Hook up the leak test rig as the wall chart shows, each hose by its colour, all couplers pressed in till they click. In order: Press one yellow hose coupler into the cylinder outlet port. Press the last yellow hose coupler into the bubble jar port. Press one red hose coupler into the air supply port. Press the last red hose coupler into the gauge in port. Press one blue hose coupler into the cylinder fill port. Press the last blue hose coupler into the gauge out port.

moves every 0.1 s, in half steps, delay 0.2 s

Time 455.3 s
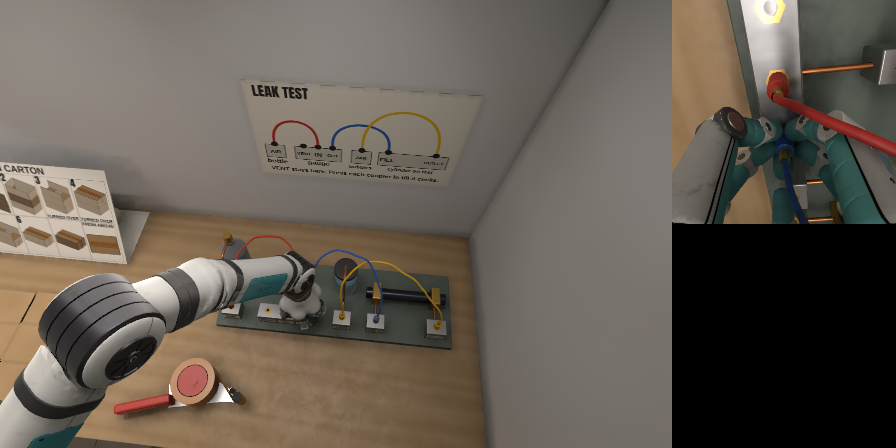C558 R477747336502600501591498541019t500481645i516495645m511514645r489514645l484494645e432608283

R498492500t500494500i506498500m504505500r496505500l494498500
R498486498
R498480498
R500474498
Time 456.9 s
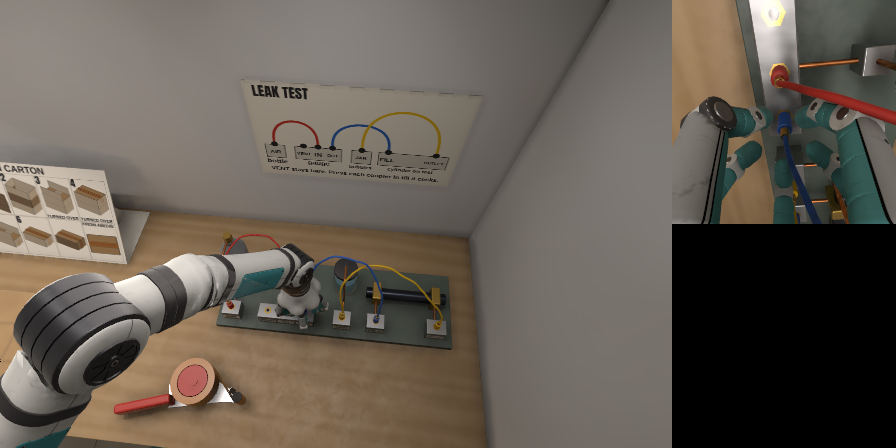C558 R477739336501600501591498542042t500471647i528491647m517523647r483523647l472491647e430603281

R494488489500472500500
R496488487502470500500
R495490485502468500500i499500500
R495490485500468500500
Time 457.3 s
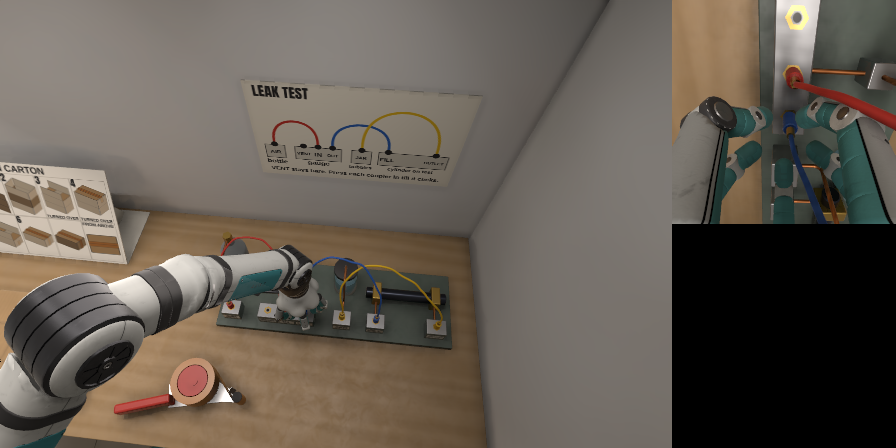C558 R476737335501600501582498557042t500471647i528491647m517523647r483523647l472491647e430601280

R495488485500470500500
R493488482500470500500
R492486478500472500500
R491484474500480500500
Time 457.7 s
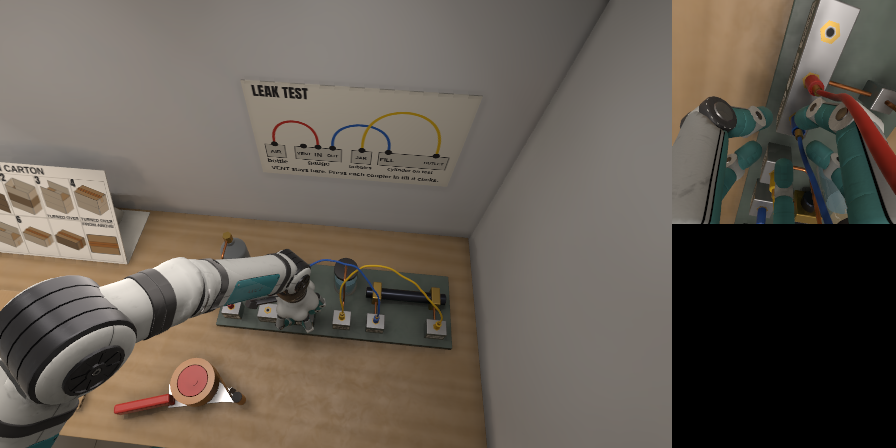C558 R475735331501600502565498576042t500471647i527491646m517523647r483523647l472491647e429598277

R490482469500484500500i501499500
R490482466500486500500m500501500
R491482464500488500500t500499500i502499500m500502500r499501500l499499500
R493482464500490500500t500498500i503498500m501502500r499502500l498499500
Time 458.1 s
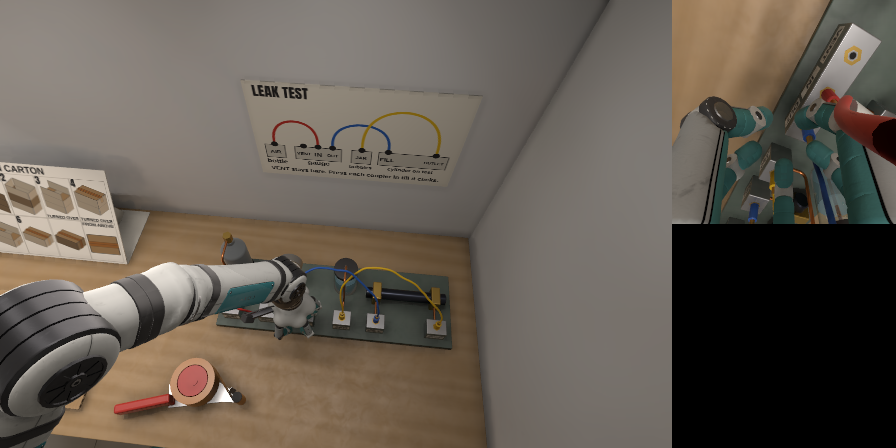C558 R473732325501600502553498584042t500471647i527491646m517523647r483523647l472491647e428593274

R492482466500490500500t500499500r499501500
R494480468t500496500i505498500m503504500r498504500l496499500
R494480468500496500500t500499500i501500500m502502500r499501500l499500500
R494480470t500496500i504499500m503505500r497504500l496499500
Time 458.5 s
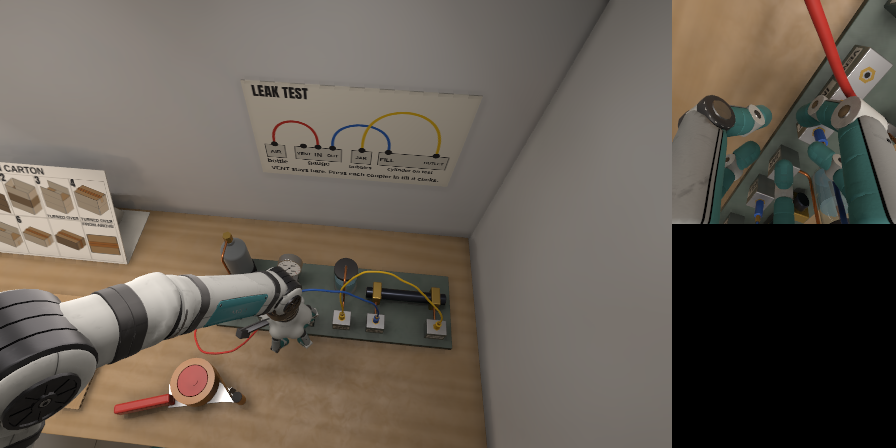C558 R471729318501600502548498588046t500469647i530490646m518526647r482525647l470490647e426588269

R494480470t500499500i501500500m501501500r499501500l499500500
R496480469500498500500t500496500i504499500m502503500r497504500l496499500
R496478469t500499500i501500500m500499500r499501500l499500500
R496478469500498500500t500496500i504499500m502502500r498503500l496499500
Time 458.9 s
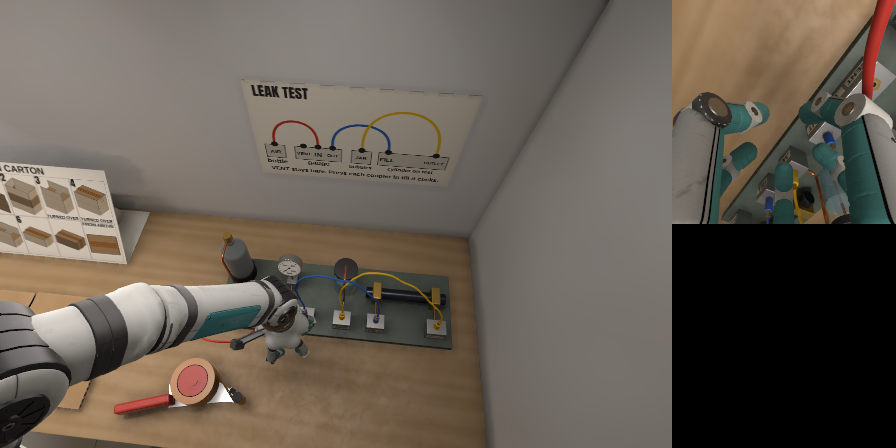C558 R470725313501600502547498588053t500466647i533489646m521529647r480527647l468490647e424584266

R496478471t500499500i501500500m501500500r500501500l499499500
R495480473t500496500i504499500m502503500r498503500l496498500
R495480475t500499500i501500500m500501500r499501500l499499500
R495480473t500496500i504499500m502503500r497503500l496499500
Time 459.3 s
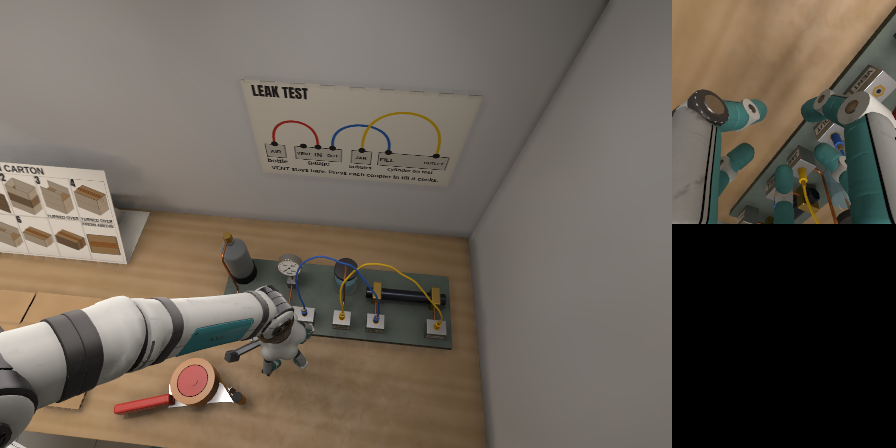C558 R469721306501600502545498589058t500463647i535489646m522530647r479530647l465489647e422580261

R497482473500498500500t500499500i501500500m501501500r499501500l499500500
R497482475t500496500i504498500m503503500r498503500l496499500
R496482477t500499500i501499500m501501500r500501500l499500500
R496482477t500496500i504498500m502503500r498503500l496499500
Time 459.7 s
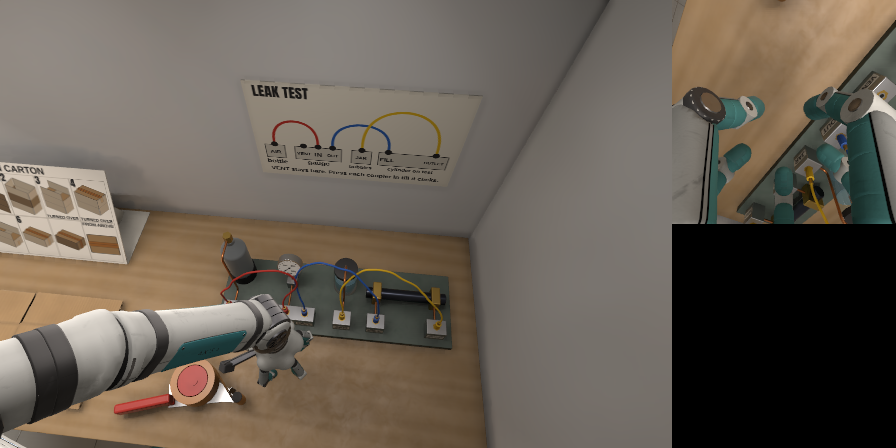C558 R468717301501600502545498589064t500460647i538488647m523532647r476532647l462488647e420576257

R498482479t500499500i501500500m500501500r499501500l499500500
R498482479t500496500i504499500m502503500r497503500l496499500
R496484479t500500499i501500500m501501500r499501500l499500500
R498484479t500496500i504499500m503503500r498503500l496499500
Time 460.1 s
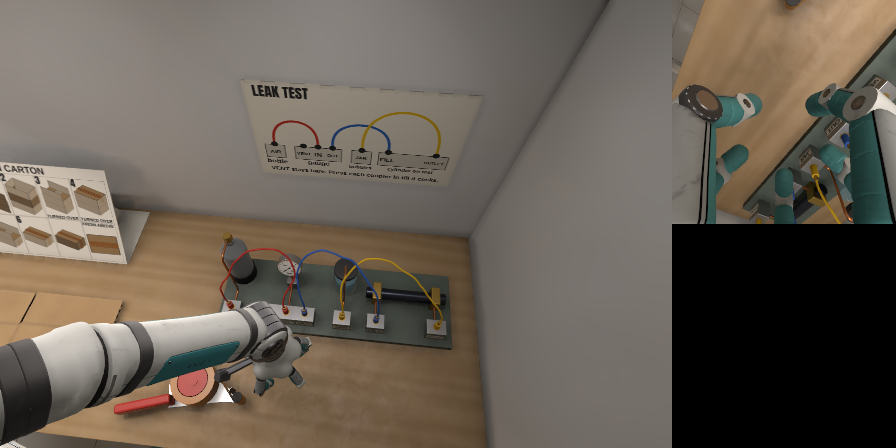C558 R468713296501600502545498589070t500457647i541487647m525534647r475535647l459487647e417573252

R498484477t500499500i501500500m501501500r500501500l499500500
R496484479t500496500i504499500m502504500r498504500l496498500
R496484481t500499500i501500500m501501500r499501500l499499500
R499488485t500496500i504499500m502504500r497504500l496498500
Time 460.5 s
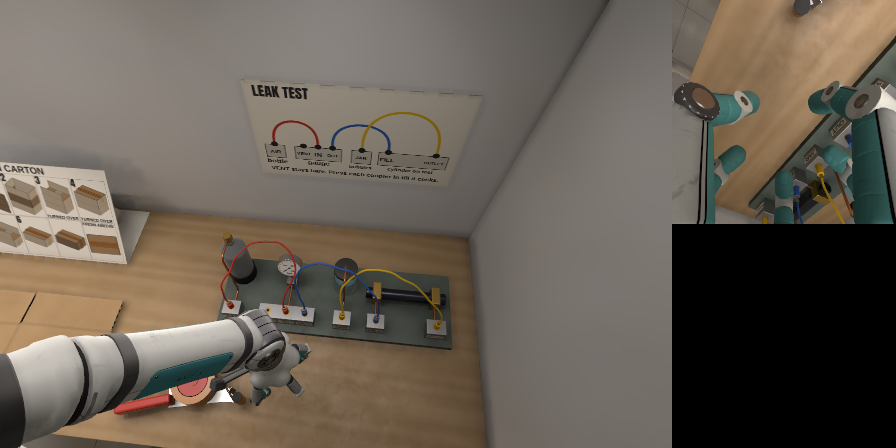C558 R467710292501600502545498589075t500454647i543486647m527536647r474536647l457486647e415571249

R500490488t500494500i506498500m504505500r496505500l493498500
Rt500490500i509497500m506508500r494508500l490497500
Rt500489500i511496500m507509500r493509500l489497500
R498498500t500489500i511496500m507510500r493510500l489497500
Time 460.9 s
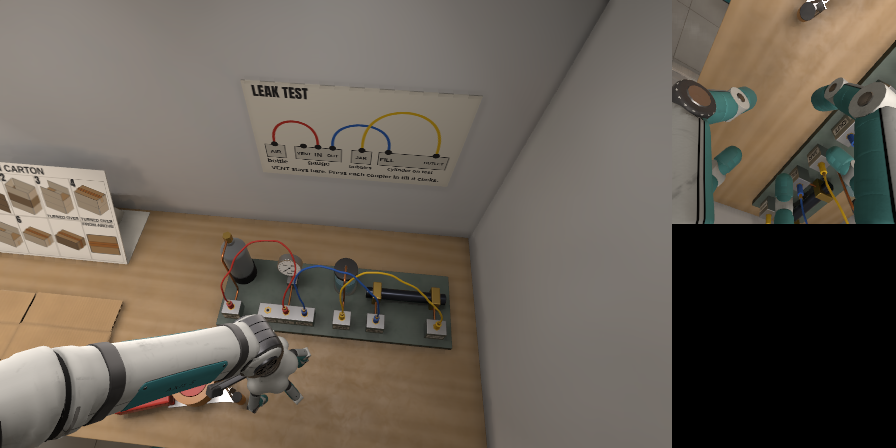C558 R467708290501600502545498589088t500447647i549484647m531542647r469542647l450484647e413569247

Rt500489500i512496500m507510500r493510500l489496500
Rt500489500i511496500m507510500r493510500l489496500
Rt500489500i511496500m507510500r493510500l488496500
Rt500489500i511496500m507509500r493509500l488496500
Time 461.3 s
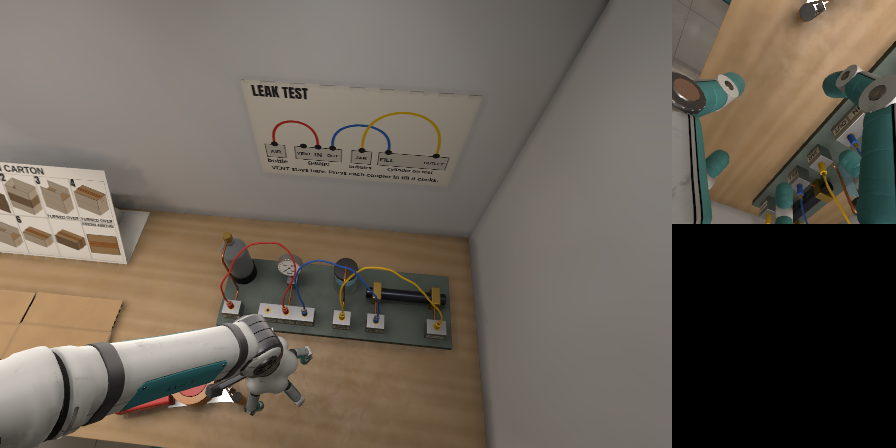C558 R467708290501600502545498589113t500435647i561480647m538552647r462552647l439480647e413569247

Rt500489499i511496499m507509499r493509499l489496499
Rt500489499i511497499m507509499r493509499l489497499
Rt500489500i511497499m507510499r493510499l489497499
Rt500491500i510497500m506508500r494508500l491497500
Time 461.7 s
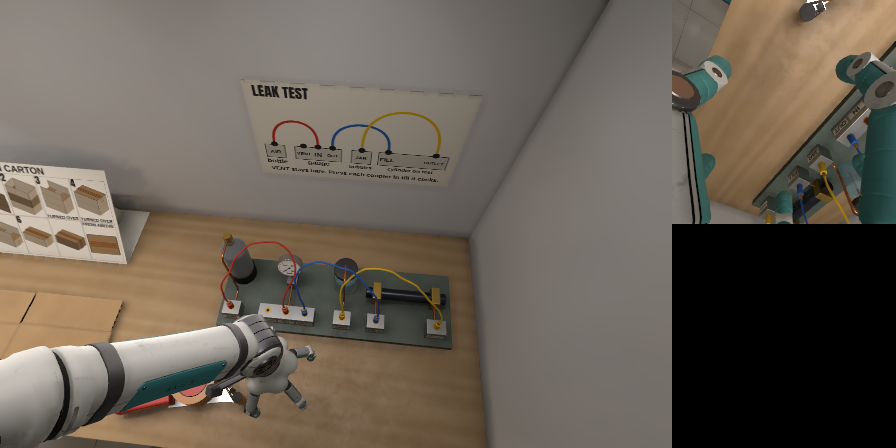C558 R467708290501600502545498589141t500421647i574476647m546563647r454563647l425475647e413569247

hold
Rt500497500
Rt500499500
hold
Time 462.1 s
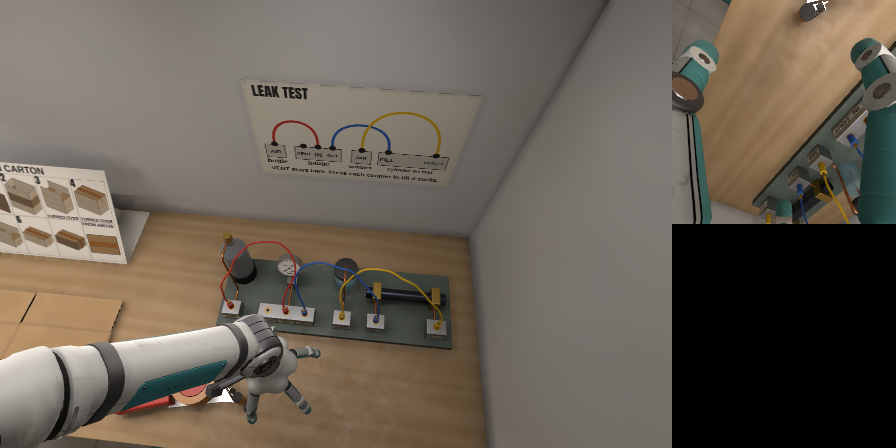C558 R467708290501600502545498589158t500411646i586472646m553573647r447573647l414472646e413569247

hold
hold
hold
hold
